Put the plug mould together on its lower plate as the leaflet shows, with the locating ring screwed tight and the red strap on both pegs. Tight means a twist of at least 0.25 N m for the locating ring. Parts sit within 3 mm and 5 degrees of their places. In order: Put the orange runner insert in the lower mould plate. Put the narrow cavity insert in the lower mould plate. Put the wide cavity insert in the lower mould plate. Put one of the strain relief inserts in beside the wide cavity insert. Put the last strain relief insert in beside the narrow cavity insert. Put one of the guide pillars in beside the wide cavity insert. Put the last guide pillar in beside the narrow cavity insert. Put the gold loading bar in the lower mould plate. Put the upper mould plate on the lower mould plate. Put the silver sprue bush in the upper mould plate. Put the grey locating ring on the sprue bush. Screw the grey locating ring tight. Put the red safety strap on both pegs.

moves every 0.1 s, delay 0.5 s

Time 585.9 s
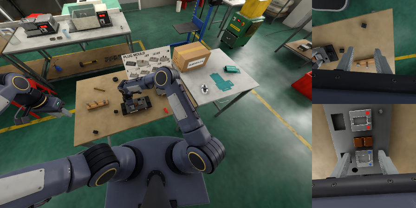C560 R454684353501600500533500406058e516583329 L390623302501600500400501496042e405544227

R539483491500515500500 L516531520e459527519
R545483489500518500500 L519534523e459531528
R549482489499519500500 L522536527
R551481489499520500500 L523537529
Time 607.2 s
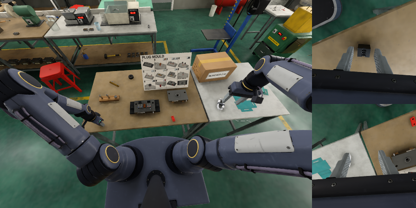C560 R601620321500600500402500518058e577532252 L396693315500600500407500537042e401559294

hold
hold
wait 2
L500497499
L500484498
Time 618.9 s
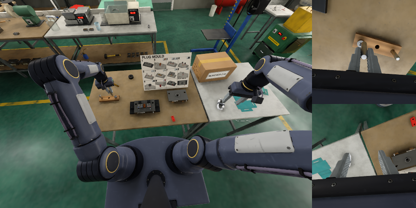C560 R601620320500600500402500518058e577532252 L422665368500600500402500480013e427557308

L547501484500517500500
L541507486500515500500
L530516490500511500500
L518520493500507499500
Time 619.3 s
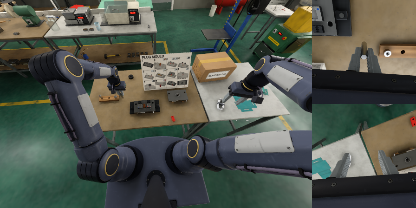C560 R601620320500600500402500518058e577532252 L441665362500600500400500505013e434552306

L507518497
L501512499
L499504499
hold
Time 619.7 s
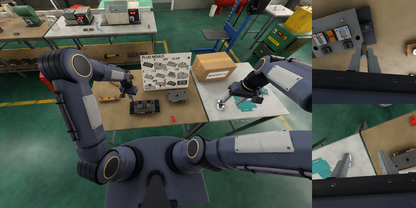C560 R601620320500600500402500518058e577532252 L459670356500600500404500528013e442551307

L499499499
hold
hold
L498501499
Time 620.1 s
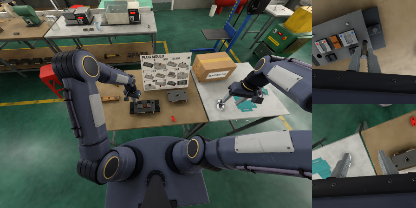C560 R601620320500600500402500518058e577532252 L461675356500600500405500530013e443554310

L498503500
L498504500
L499503500
L499503499
L499504499
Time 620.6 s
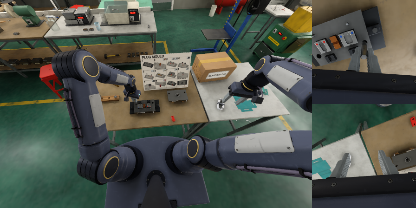C560 R601620320500600500402500518058e577532252 L460675356500600500405500530013e443554310

L499506499
L499508499
L499508499
L499507500
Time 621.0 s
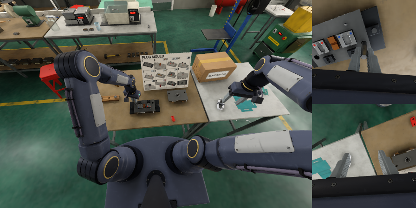C560 R601620320500600500402500518058e577532252 L460677356500600500405500530013e443556312

hold
L499501499
hold
hold
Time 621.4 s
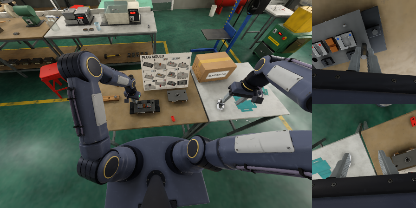C560 R601620320500600500402500518058e577532252 L460681356501600500405500530013e444558313

L499500499500500500517
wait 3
L500500499
hold
L500491499
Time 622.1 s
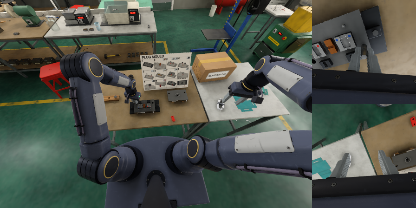C560 R601620321500600500402500518058e577532252 L460681356501600500404501530013e444558314

L499478499
L489471498500496500500
L471473496500489500500
L455481495500484500500
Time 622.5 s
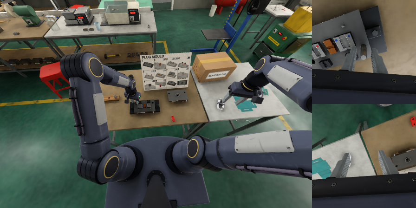C560 R601620320500600500402500518058e577532252 L460682356501600500404500530030e444559314

L448489495500481500500
L446494496500481500500
L446494496500481500500
L451493495500482500500
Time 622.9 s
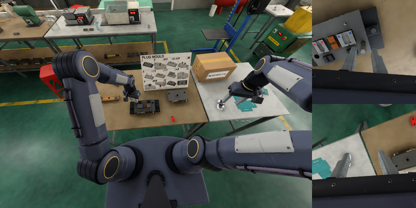C560 R601620320500600500402500518058e577532252 L457672356500600500403500525030e440552308

L460495496500485501500
L473498497499491501500
L488499498
L497499499500499500500
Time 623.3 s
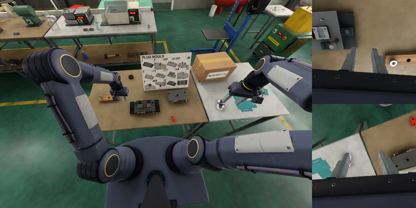C560 R601620320500600500402500518058e577532252 L431667354500600500400500494030e430550302

hold
hold
B504502500
B515508501
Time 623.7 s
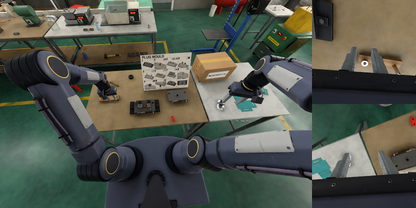C560 R601620320500600500402500518058e577532252 L419666353500600500402500479030e425550301

B528515501
B539520501
B543522501
B540521501
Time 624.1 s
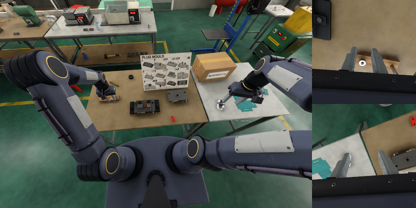C560 R601620321500600500402500518058e577532253 L419666353500600500402500478030e425550301

B530516501
B516508500
hold
hold
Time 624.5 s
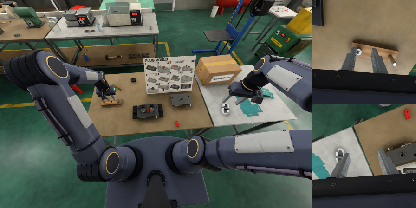C560 R601620321500600500402500518058e577532252 L419666353500600500402500478030e425550301

hold
hold
hold
hold
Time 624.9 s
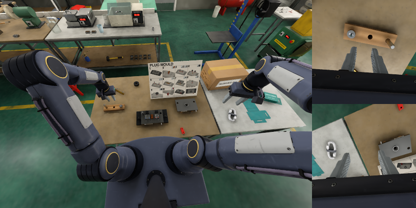C560 R601620320500600500402500518058e577532251 L419666353500600500402500478030e425549300

hold
L486501497500495500500
L472504496500490500500
L460506495500485500500
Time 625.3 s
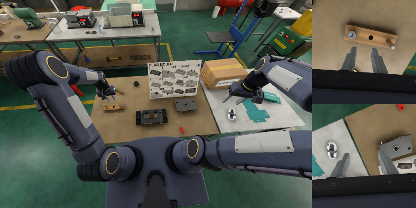C560 R601620320500600500402500518058e577532252 L419666353500600500402500478030e425550300

L456508494500484500500
L467513494500488500500
L481517496501493500500
L493511498501497500500
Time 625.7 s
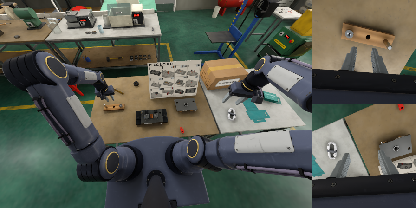C560 R601620320500600500402500518058e577532252 L411668352500600500405500468030e423551301

L498503499
hold
hold
L500507499
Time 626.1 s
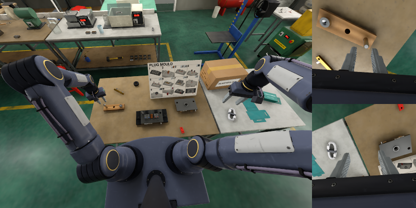C560 R601620320500600500402500518058e577532252 L399674351500600500411500454030e417555302

L500516500
L500519500
L500517499
L499516499
L500514499
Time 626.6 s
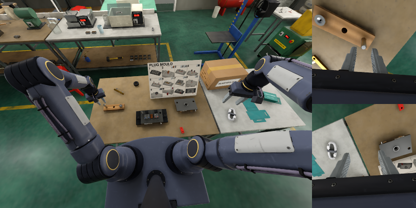C560 R601620320500600500402500518058e577532252 L398674351500600500411500454030e416556303

L500508499
hold
hold
hold
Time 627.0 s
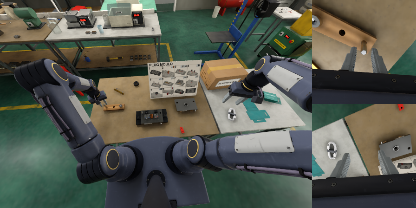C560 R601620320500600500402500518058e577532252 L398682351500600500411500454030e415562307

L500499500500500500478
hold
hold
hold
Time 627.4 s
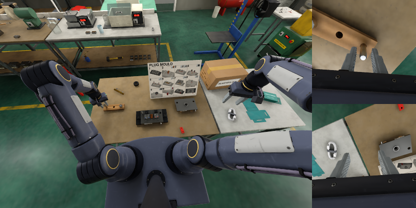C560 R601620320500600500402500518058e577532252 L398685351500600500411500454030e415563308

hold
hold
hold
L500499499500500500495
L500492499
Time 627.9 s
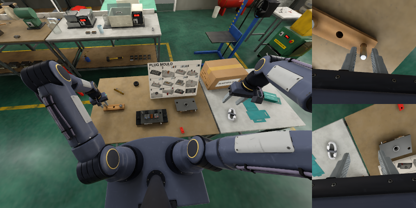C560 R601620320500600500402500518058e577532252 L398685351500600500411500454014e415563308

L500479499
L500464499
L500452499
L506451499500502500500
L516453498500505500500
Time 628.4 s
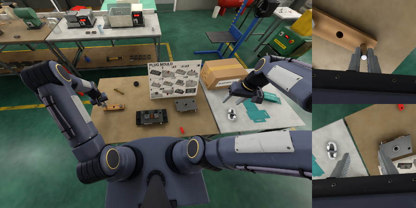C560 R601620320500600500402500518058e577532252 L398684351500600500411500454013e415562307

L529463497500509500500
L542477496499512500500
L549489495499514500500
L550496493500515500500
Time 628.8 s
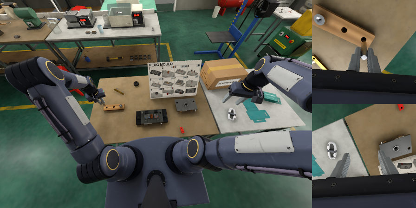C560 R601620320500600500402500518058e577532252 L399666351500600500411500455013e418552299

L551499492500516500500
L553500491500516500500
L552499491500515499500
L552498492500515499500
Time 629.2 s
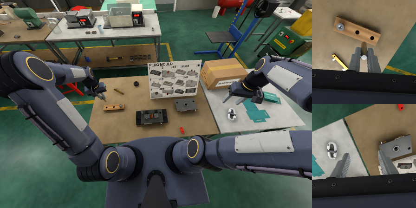C560 R601620321500600500402500518058e577532252 L413655350500600500405500468013e425544292

L552498492500516500500
L551498492500516500500
L552499491500516499500
L550501490500515499500
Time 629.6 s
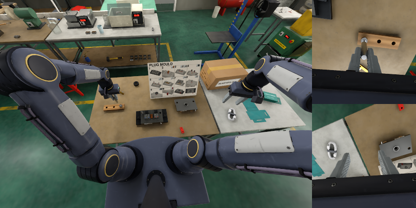C560 R601620321500600500402500518058e577532252 L436655347499600500400499491013e432541291

L551500490500515500500
L553499491500516500500
L552499492500516500500
L551500492500516499500
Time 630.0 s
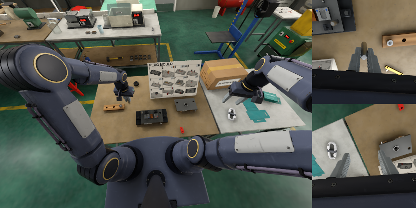C560 R601620321500600500402500518058e577532252 L462654343500600500402500519013e440540292

L550502493500515499500
L548505494500515499500
L540513495500512500500
L529523496500509500500
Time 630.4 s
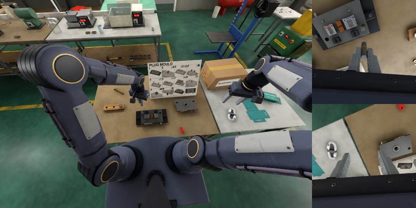C560 R601620321500600500402500518058e577532252 L482654340499600500408499539013e451541295

L516530497501505499500
L506533498501502499500
L500529499
L499521499
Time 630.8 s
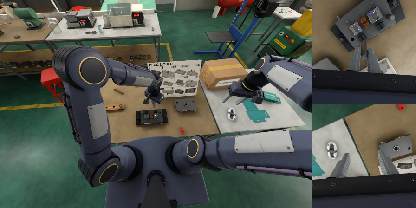C560 R601620321500600500402500518058e577532252 L506658337499600499420500560013e463546300

L499512499
hold
hold
hold
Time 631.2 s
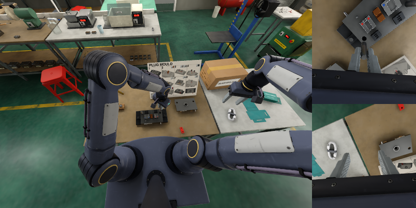C560 R601620321500600500402500518058e577532252 L510670337500600500423500564013e470553306

hold
hold
hold
hold
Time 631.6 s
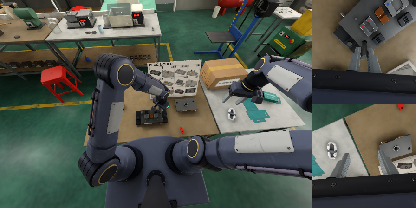C560 R601620320500600500402500518058e577532252 L510675337500600500423500564013e472555307

L498502500
L498504500
L499504500
L499503500
L498503499
R499499499 L498504499
L498507500
L498509500
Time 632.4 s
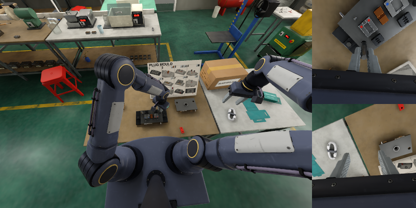C560 R601620321500600500402500518058e577532252 L510676337500600500423500564013e472556308

L498509500501500500500
L498508500
L498505500
hold
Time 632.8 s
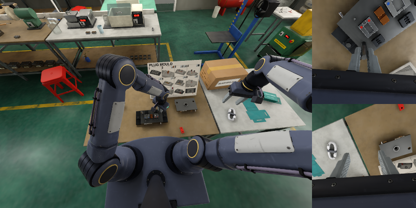C560 R601620321500600500402500518058e577532252 L510678337500600500423500564013e472557309

hold
L498502500500500500517
hold
hold
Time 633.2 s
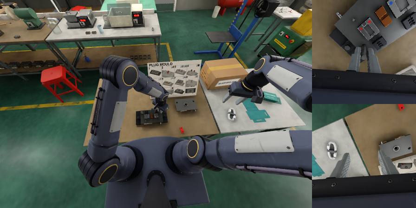C560 R601620321500600500402500518058e577532252 L510682337501600500423501564013e474559310

hold
hold
hold
L500491498
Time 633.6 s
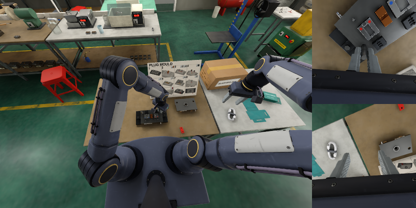C560 R601620321500600500402500518058e577532252 L510682337501600500423501564013e473559310

L499477499
L493466503500503500500
L483462509500507500500
L471470517500512500500
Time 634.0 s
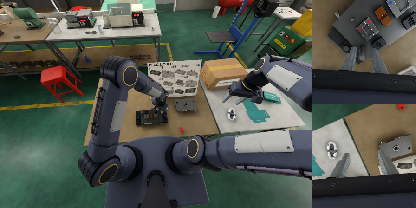C560 R601620321500600500402500518058e577532252 L509682337501600500423501564030e474559310

L461485523500516500500
L455495527500519500500
L453498527500520500500
L452499528500520500500
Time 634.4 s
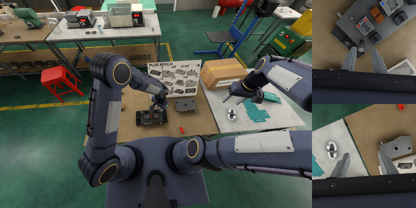C560 R601620321500600500402500518058e577532252 L505668340501600500428500570030e466552306

L454500528500519500500
L452500527500519501500
L451499527501520501500
L452499527501520500500
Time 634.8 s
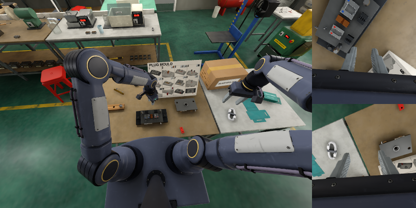C560 R601620321500600500402500518058e577532252 L485665352501600500451501587030e449552309

L453500525500519500500
L453501526500520500500
L452500528501520500500
L452500528501520500500
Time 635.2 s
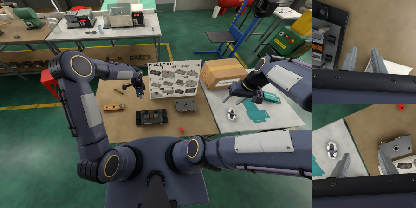C560 R601620321500600500402500518058e577532252 L467665363500600500476500597030e435557311

L450500528500520500500
L453500528500519500500
L454500529501520501500
L459508526501519501500
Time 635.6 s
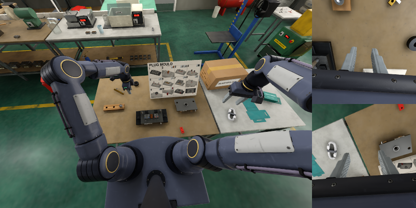C560 R601620320500600500402500518058e577532252 L443666377500600500509500600030e423565313

L468520521500515500500
L478531514500510500500
L489539507501506500500
L496539501
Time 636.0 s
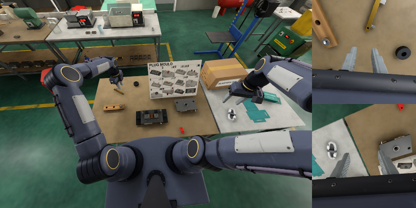C560 R601620320500600500402500518058e577532252 L423666390500600500538500592030e415576317

L499534499
L500524499
L500511499
hold
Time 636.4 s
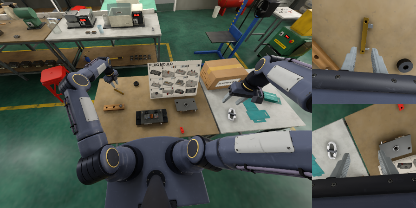C560 R601620320500600500402500518058e577532252 L414681395501600499550500586030e414591322

hold
hold
hold
L501499499
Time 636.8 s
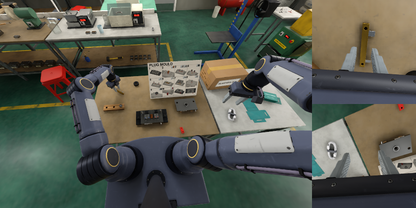C560 R601620320500600500402500518058e577532252 L414690395500600500550500586030e414598324

hold
L501499499
hold
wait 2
L499505499
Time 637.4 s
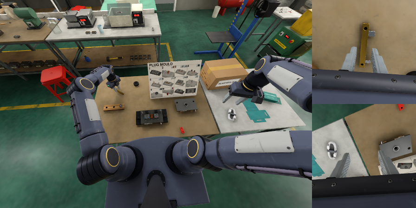C560 R601620320500600500402500518058e577532252 L414690395500600500550500586030e414598324

L499511498
L500514498
L500512498
L500506499
hold
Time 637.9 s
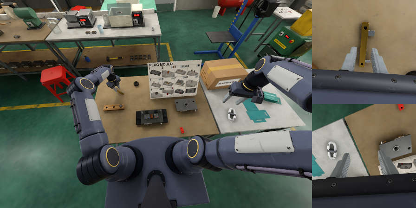C560 R601620320500600500402500518058e577532252 L414691395500600500550500586030e414598324

hold
L500499499500500501478
hold
hold
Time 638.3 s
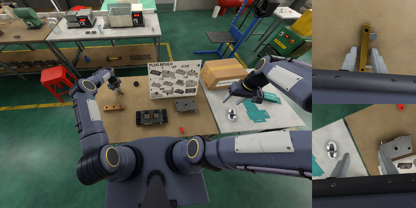C560 R601620320500600500402500518058e577532252 L414695395500600500550500586030e415601325

hold
hold
hold
L500497499
L500484498500500499494
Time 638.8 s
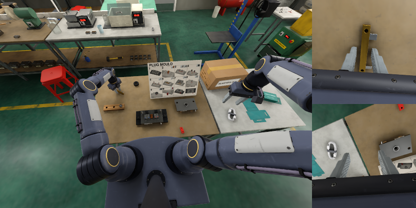C560 R601620320500600500402500518058e577532252 L414695395499600500550501586019e415601325

L500469498
L500455498
L502448496
L509449491500498500500
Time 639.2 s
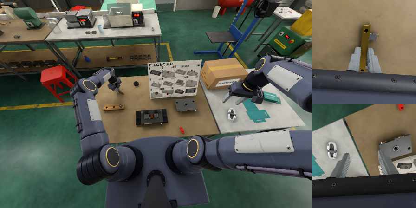C560 R601620320500600500402500518058e577532252 L414695394499600499550501586013e415601325

L517456483500496500500
L527471473500494500500
L535485467500492500500
L539493463499491500500
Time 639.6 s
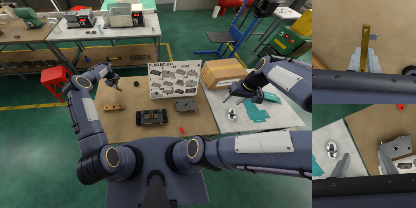C560 R601620320500600500402500518058e577532252 L415678394500600500550500586013e414589321

L539497463499491500500
L539499462500491500500
L538499462500492500500
L538499462500492500500e511482490
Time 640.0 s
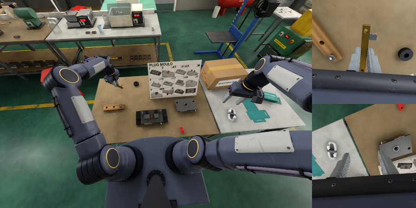C560 R601620320500600500402500518058e577532252 L428664382500600501541500591013e415571314

L537499463499491499500e512484491
L538499463499491499500e516484492
L538500463500491500500
L539500463500491500500
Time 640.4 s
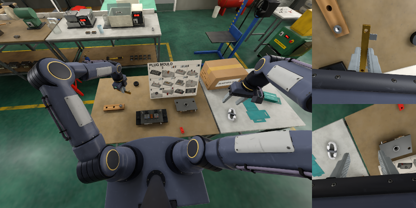C560 R601620320500600500402500518058e577532252 L443664367499600500530500596013e420559308

L539499462500491500500
L539498462500491500500
L539498461500492500500
L538499461500492499500
